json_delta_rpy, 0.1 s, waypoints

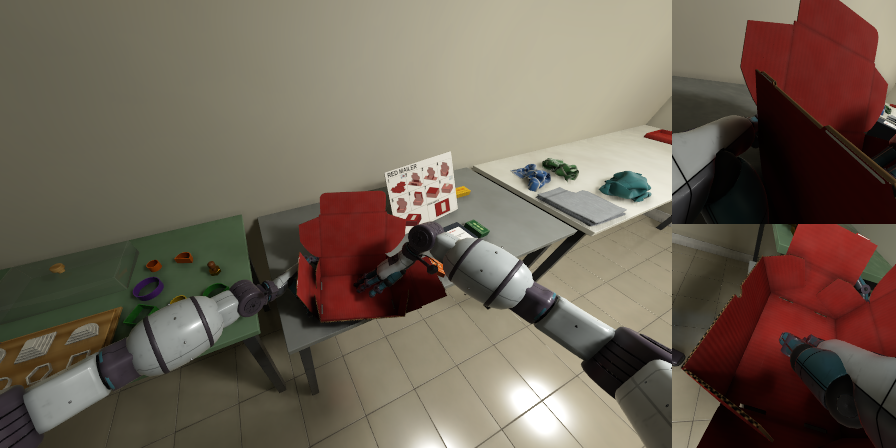R 590 -206 803, -12 -23 -97, 11 96 -24, 35, tips 72 128 92, 38 177 119, 7 190 125. L 603 63 810, -2 -79 -61, -100 8 -6, 119, tips 21 45 130, 31 -157 133, 6 -161 132. Base. Head 0 42. Camera 154 0 1516, 74 0 -67, 0 -100 0

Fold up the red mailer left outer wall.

{"right": {"position": {"x": -1.1, "y": -2.3, "z": -10.9}, "rotation": {"roll": -6.0, "pitch": 1.7, "yaw": -0.7}, "grip": 0.17, "thumb": {"thumb_x": 0.2, "thumb_y": -0.1, "thumb_z": 0.0}, "index": {"index_x": -0.3, "index_y": 0.9, "index_z": -0.2}, "middle": {"middle_x": -7.6, "middle_y": -10.0, "middle_z": 10.3}}, "left": {"position": {"x": 7.1, "y": 14.3, "z": 2.3}, "rotation": {"roll": 0.0, "pitch": -0.3, "yaw": -0.1}, "thumb": {"thumb_x": 0.1, "thumb_y": 0.1, "thumb_z": -0.3}, "index": {"index_x": -1.1, "index_y": -2.6, "index_z": -1.3}, "middle": {"middle_x": -0.1, "middle_y": 0.0, "middle_z": -0.1}}, "base": {"forward": -0.2, "left": 0.0, "turn_left": 0.0}, "head": {"pan": -0.2, "tilt": 0.0}}
